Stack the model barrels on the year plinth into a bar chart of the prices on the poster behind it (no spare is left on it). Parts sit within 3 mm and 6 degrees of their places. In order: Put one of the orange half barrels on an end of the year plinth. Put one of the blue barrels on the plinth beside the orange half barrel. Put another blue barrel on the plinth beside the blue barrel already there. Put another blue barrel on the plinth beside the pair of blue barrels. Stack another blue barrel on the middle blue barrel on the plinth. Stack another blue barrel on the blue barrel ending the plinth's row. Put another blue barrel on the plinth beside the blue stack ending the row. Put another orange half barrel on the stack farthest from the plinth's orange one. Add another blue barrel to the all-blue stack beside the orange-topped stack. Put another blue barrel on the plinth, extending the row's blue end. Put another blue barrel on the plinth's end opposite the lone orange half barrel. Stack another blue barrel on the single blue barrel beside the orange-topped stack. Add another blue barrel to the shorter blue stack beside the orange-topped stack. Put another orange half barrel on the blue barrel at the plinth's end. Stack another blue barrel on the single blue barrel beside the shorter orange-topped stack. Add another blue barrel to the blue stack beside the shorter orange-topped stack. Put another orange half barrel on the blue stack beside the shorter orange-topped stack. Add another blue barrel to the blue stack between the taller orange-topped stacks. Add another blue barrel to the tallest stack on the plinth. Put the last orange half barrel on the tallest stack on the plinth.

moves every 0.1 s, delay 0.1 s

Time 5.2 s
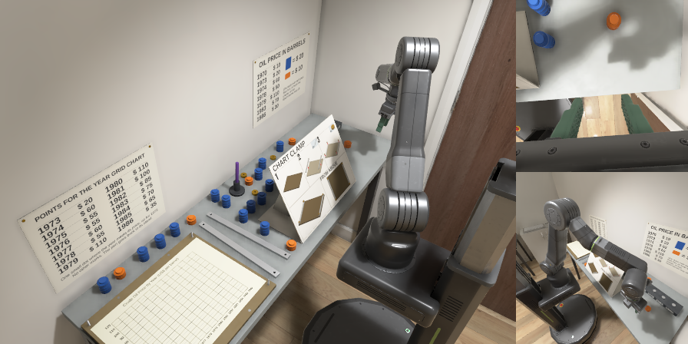C539 R630721590486599509560501580050e614613510

R470527539503500503500
R471528538503500503500
R472528536503500503500
R477528528503500503500
R482526520
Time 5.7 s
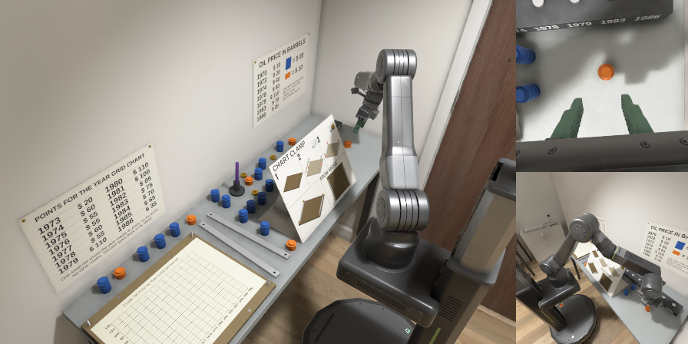C539 R613737611481597513560501580050e607628527

R490520511502500501500
R495514505
R499506501
R500501500
hold
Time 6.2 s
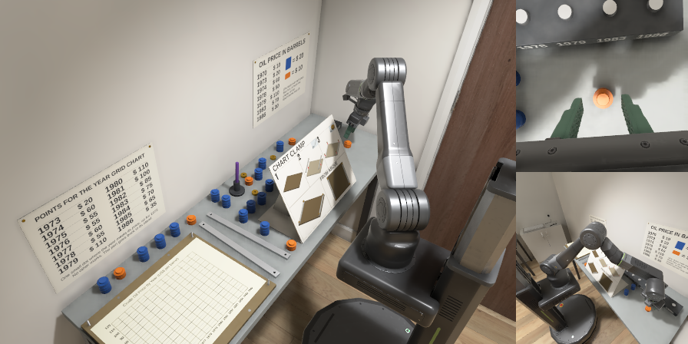C539 R608747617479597515560500580050e605636533

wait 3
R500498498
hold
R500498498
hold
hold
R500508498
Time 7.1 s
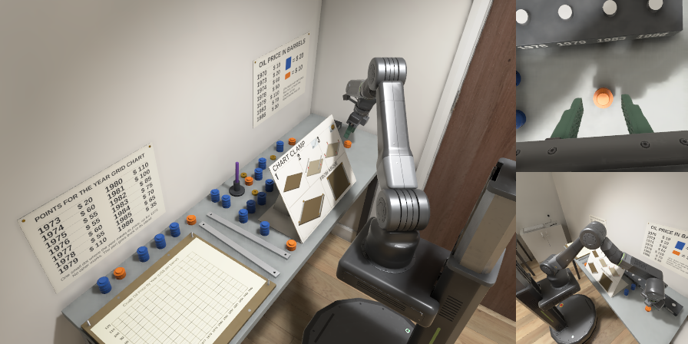C539 R608747617479597516560500580050e605636533

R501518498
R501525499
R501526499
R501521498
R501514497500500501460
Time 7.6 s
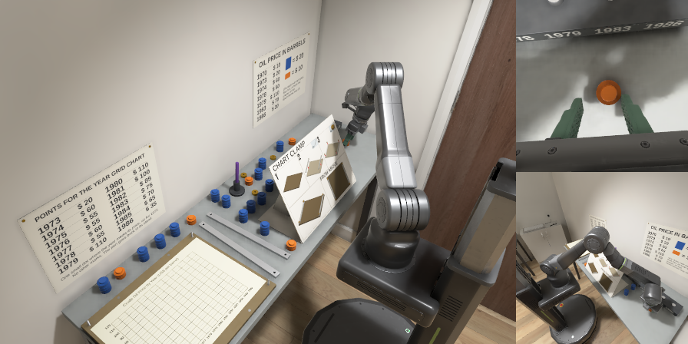C539 R608758616479597515560500580050e605641536

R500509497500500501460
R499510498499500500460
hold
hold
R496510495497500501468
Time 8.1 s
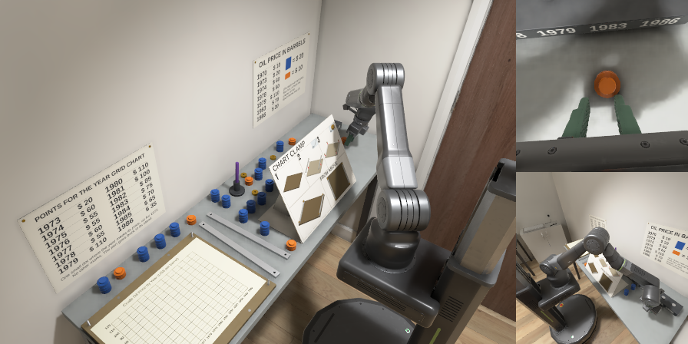C539 R610758618479596518560498580021e606642537

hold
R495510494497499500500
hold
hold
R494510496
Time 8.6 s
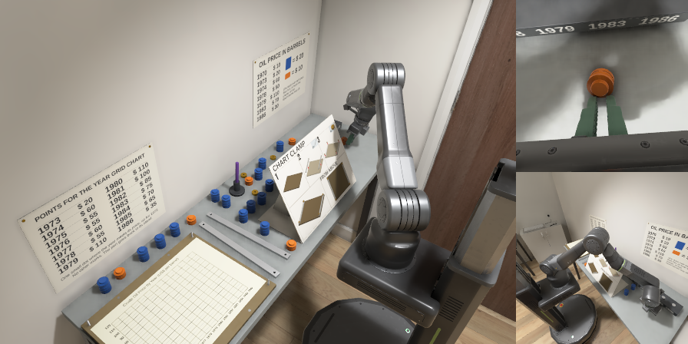C539 R610758617479596519561498580011e606642537

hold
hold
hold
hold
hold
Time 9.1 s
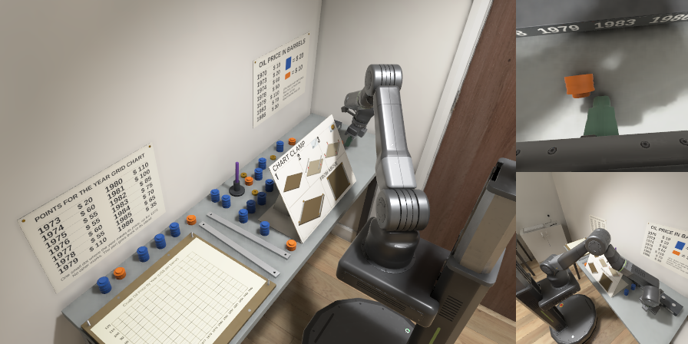C539 R608761616479596516560500580000e605644538

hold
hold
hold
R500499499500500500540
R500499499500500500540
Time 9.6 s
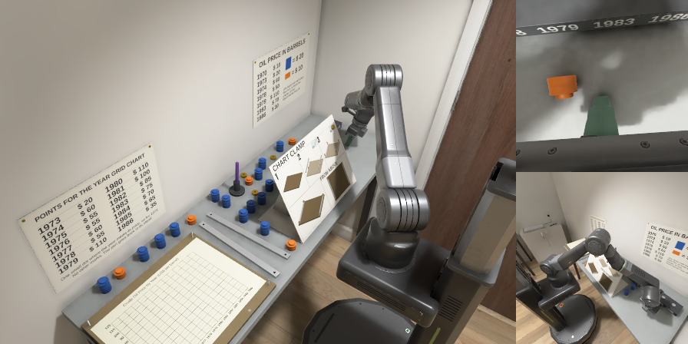C539 R608761616479596516560500580000e605644538

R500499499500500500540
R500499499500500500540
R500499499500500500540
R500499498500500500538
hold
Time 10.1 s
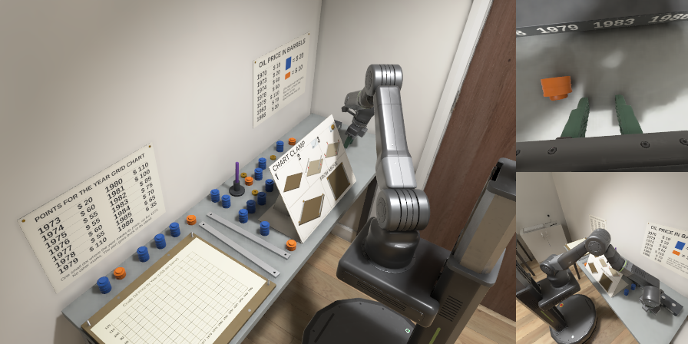C539 R608761616479596515560500580045e605644538

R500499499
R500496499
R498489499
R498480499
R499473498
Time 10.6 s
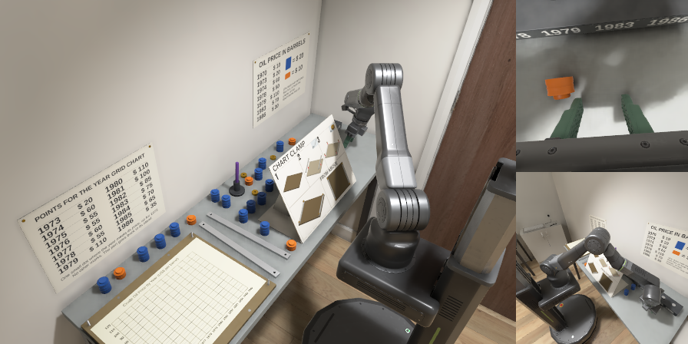C539 R608758616479596515560500580050e605642537

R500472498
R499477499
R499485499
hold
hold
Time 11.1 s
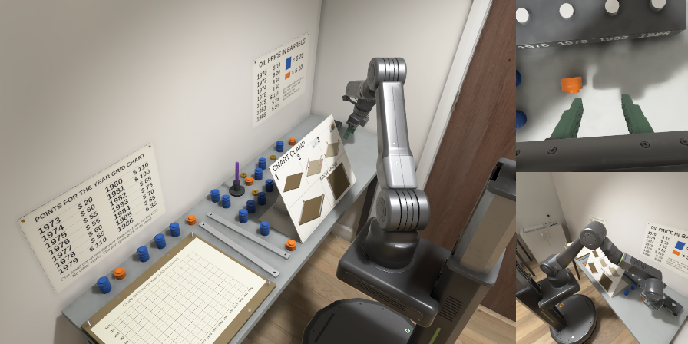C539 R607747616479597515560500580050e605636533

hold
R499498500504500505500
R496496499508499510500
R491494495509499512500
R485492491510499513500
